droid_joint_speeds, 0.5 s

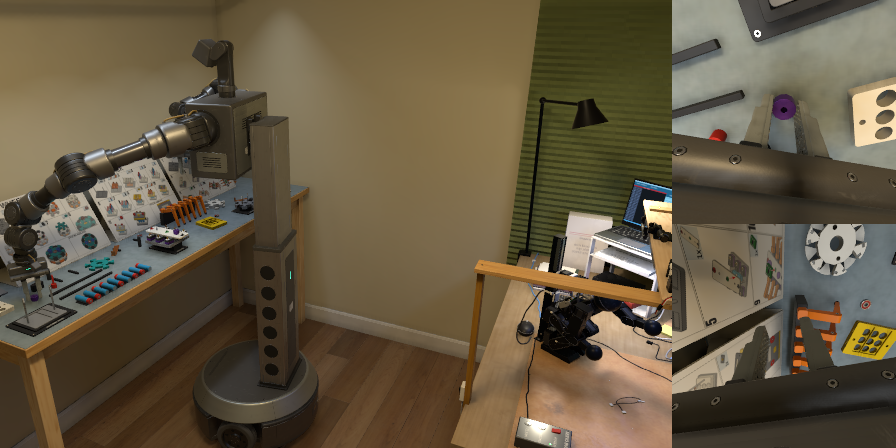R joints 102 52 -119 114 -69 -1 56, 455 -370 193, 0 0 -100, -100 -6 0, 34. L joints 76 47 -123 49 -49 19 59, 525 587 21, 0 0 -100, 67 74 0, 24. Torso joints 887. Base. Camera -818 1913 900, 21 -91 -36, -97 -23 0

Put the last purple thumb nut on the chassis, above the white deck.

[0.00, 0.00, 0.00, 0.00, 0.00, 0.00, 0.00, 0.69, 0.47, 0.27, 0.10, 0.60, -0.43, -0.25, 0.10, 1.00, 0.000, 0.000, 0.000, 0.000]
